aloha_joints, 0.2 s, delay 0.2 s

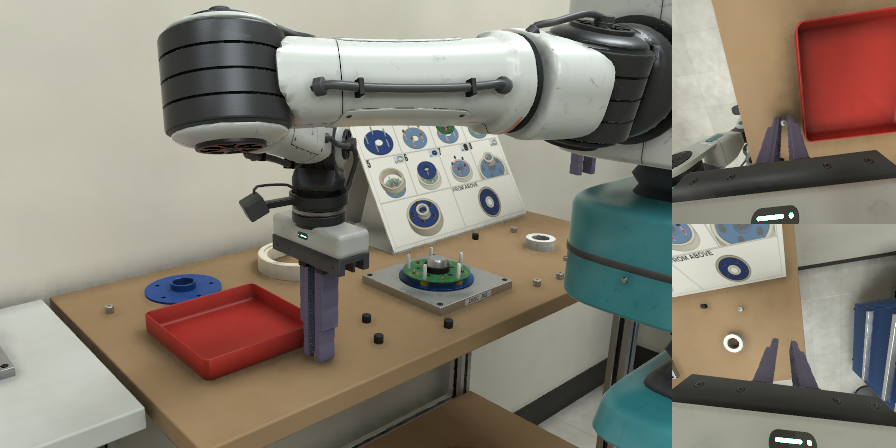R joints 94 76 -87 103 -88 96 -137, 418 -421 972, 0 0 -100, -29 -96 0, 22. L joints 102 75 -120 129 -100 74 -35, 329 316 855, 0 1 -100, 100 2 0, 12. Torso joints 367. Base. Camera -253 765 1236, 74 -61 -29, -63 -77 0
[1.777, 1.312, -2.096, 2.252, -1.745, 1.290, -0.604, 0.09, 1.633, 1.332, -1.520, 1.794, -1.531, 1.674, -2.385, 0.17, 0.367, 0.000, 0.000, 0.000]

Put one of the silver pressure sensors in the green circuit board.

[1.833, 1.323, -2.040, 2.275, -1.667, 1.372, -0.616, 0.00, 1.633, 1.331, -1.520, 1.793, -1.531, 1.674, -2.386, 0.17, 0.367, 0.000, 0.000, 0.000]
